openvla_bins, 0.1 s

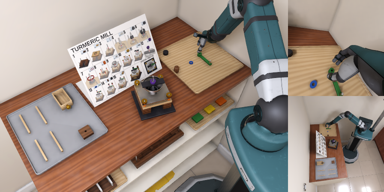R 297 -260 1407, -23 55 80, 25 -76 60, 38, tips 15 20 124, 24 73 125, 6 74 126. Base. Camera 1029, -1 -62 -78

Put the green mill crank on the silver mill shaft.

131 129 134 129 129 130 102 128 128 128 128 128 128 128 128 128 128 128 128
